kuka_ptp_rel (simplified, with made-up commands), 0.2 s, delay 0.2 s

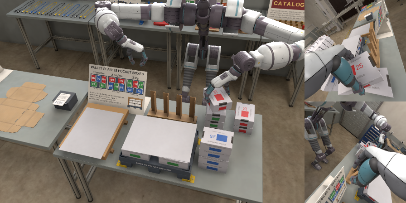R joints 128 86 -91 123 128 -79 -62, 475 -341 1087, 0 0 -100, -14 99 0, 31, tips 21 32 153, 30 83 155, 6 84 154. L joints 111 67 -84 127 87 -55 3, 584 169 1002, -1 0 -100, -54 84 1, 107, tips 22 8 153, 30 -119 155, 5 -121 155. Torso joints 434. Base. Camera 1796 176 2035, -70 -23 -67, -27 96 -5

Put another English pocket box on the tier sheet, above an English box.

R: PTP_REL {A1 -0.05, A2 0.01, A3 -0.04, A4 0.03, A5 -0.03, A6 0.05, A7 -0.01}
R: GRIP(30.4)
L: PTP_REL {A1 0.51, A2 -7.64, A3 -0.48, A4 -1.93, A5 -8.17, A6 -4.20, A7 14.91}
L: GRIP(92.5)
